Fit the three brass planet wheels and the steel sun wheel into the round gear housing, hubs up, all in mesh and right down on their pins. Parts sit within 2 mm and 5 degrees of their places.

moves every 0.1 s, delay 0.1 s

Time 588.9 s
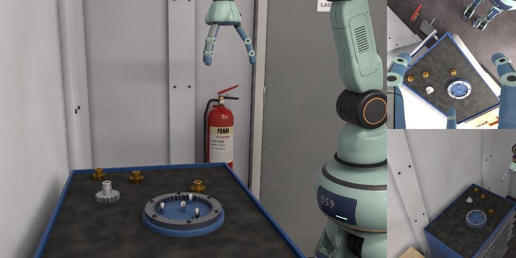C512 R517510512499600500550500414142t500418647i571541647m429541647e602458532

hold
B505499497
B516497488
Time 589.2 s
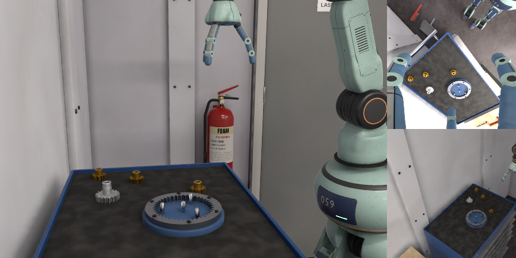C512 R517510512499600500550500414142t500418647i571541647m429541647e602458532

B531495477
B544492468
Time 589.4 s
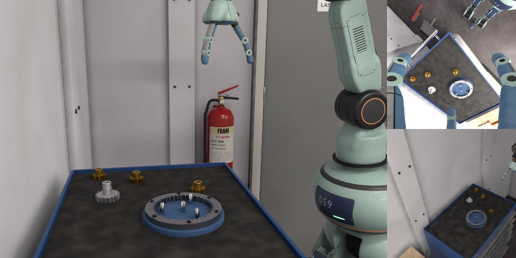C512 R514509514499600499548500413142t500418647i571541647m429541647e599458532

B553490462
B555490461
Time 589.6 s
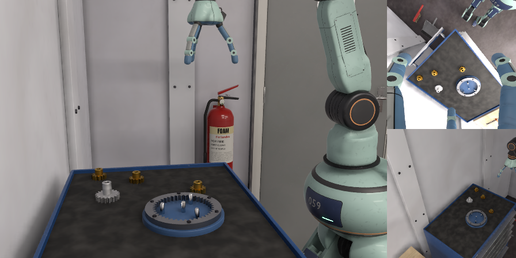C512 R502510515499600500544500410142t500418647i571541647m429541647e590458530

B552491463
B542493469
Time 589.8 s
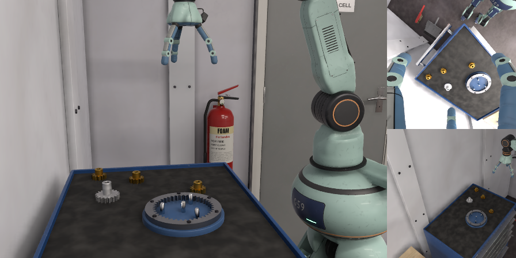C512 R488510518499600500538500408142t500418647i571541647m429541647e578458528

B529495478
B513497490
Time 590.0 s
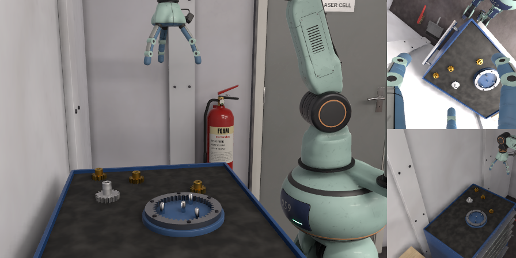C512 R479510521500600500534500406142t500418647i571541647m429541647e568458526

hold
hold
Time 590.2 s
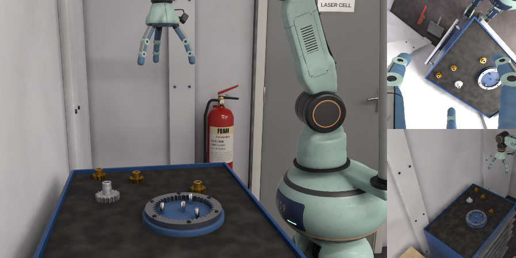C512 R477510522500600500533500406142t500418647i571541647m429541647e564458526

hold
hold
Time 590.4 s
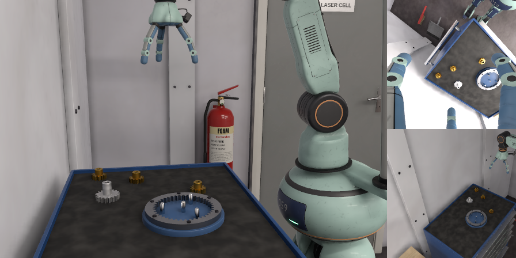C512 R479510522499600500533500406142t500418647i571541647m429541647e565458526

hold
hold
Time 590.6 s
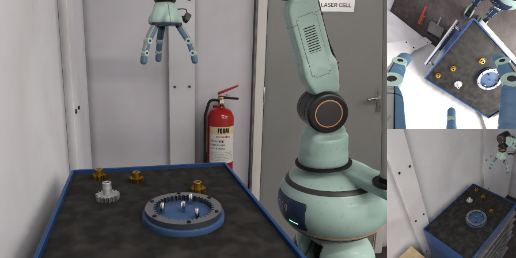C512 R478510522499600500534500406142t500418647i571541647m429541647e565458526

hold
hold
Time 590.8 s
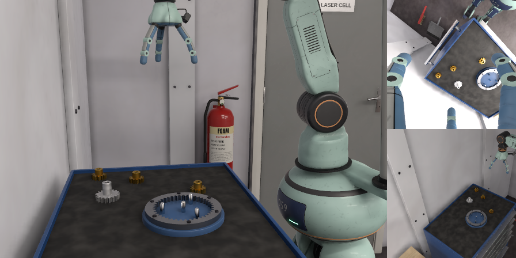C512 R478510522499600500534500406142t500418647i571541647m429541647e565458526

hold
R496505498t500509500i492495500m508495500
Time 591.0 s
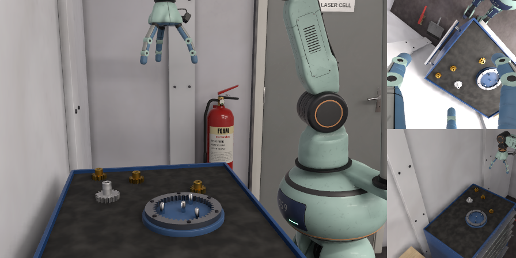C512 R478510522499600500533500406142t500418647i571541647m429541647e565458526

R491511496t500512500i490494500m510494500
R484520493t500511500i490495500m510495500
